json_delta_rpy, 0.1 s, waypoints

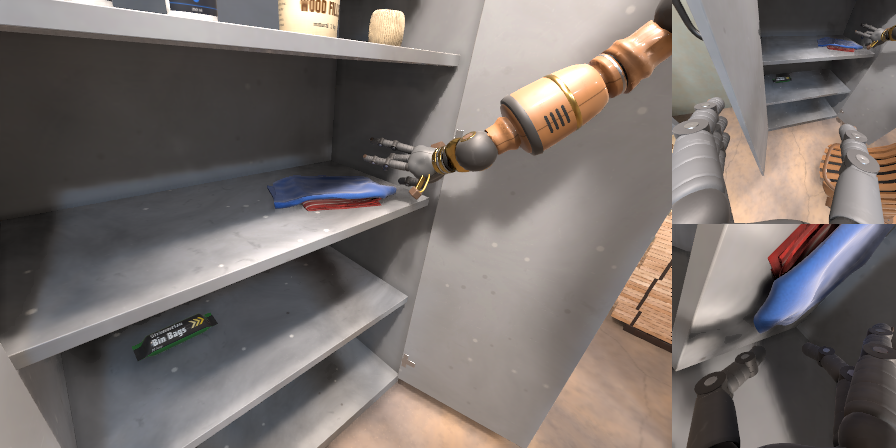R 305 -654 828, 52 -72 -47, 78 17 60, 41, tips 0 -30 145, 23 96 135, 0 29 147, -23 102 129. L 406 344 966, 42 -81 -41, -89 -46 -1, 126, tips 0 76 145, 23 -74 147, 0 -74 147, -23 -74 147. Camera 435 136 1074, 2 -89 -46, -100 -5 7

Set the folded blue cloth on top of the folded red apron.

{"right": {"position": {"x": -7.2, "y": -3.1, "z": 11.3}, "rotation": {"roll": -1.9, "pitch": 2.4, "yaw": -3.3}, "grip": 0.32, "thumb": {"thumb_x": 0.0, "thumb_y": 0.7, "thumb_z": -0.1}, "index": {"index_x": 0.0, "index_y": 4.0, "index_z": -3.6}, "middle": {"middle_x": 0.0, "middle_y": -0.1, "middle_z": 0.0}, "ring": {"ring_x": 0.0, "ring_y": -0.1, "ring_z": -0.1}}, "left": {"position": {"x": -0.3, "y": 0.3, "z": -0.2}, "rotation": {"roll": 0.2, "pitch": -0.2, "yaw": -0.1}}}
